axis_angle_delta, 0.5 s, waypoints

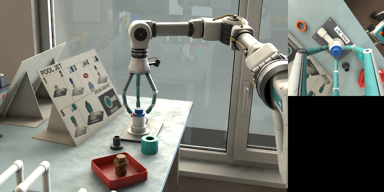R 506 -463 102, 0 0 -100, -18 98 0, 59, tips 0 -36 199, 31 18 199, -31 18 199. Base. Camera 334 989 638, 10 -94 -31, -99 -11 2

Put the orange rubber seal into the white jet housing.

position: 0.4 -2.4 3.5; gripper: 5.9; thumb: 0.0 0.0 0.0; index: 0.0 0.0 0.0; middle: 0.0 0.0 0.0
base: 0.0 0.0 0.0
